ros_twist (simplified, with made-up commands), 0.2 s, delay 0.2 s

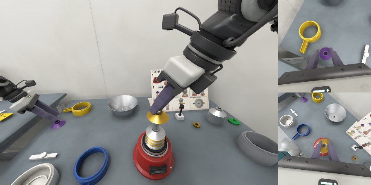R 391 -73 1033, 35 29 -89, 64 -77 0, 25. L 591 453 841, 23 -40 -89, -87 -50 0, 46. Base. Camera 161 -5 1207, 89 -5 -46, -5 -100 0

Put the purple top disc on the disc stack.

right_twist: {linear: {x: -0.001, y: 0.004, z: -0.073}, angular: {x: 0.00, y: 0.00, z: 0.00}}
right_gripper: {position: 0.015}
left_twist: {linear: {x: -0.005, y: -0.001, z: -0.082}, angular: {x: 0.00, y: 0.00, z: 0.00}}
left_gripper: {position: 0.046}
cmd_vel: {linear: {x: 0.000, y: 0.000}, angular: {z: 0.00}}
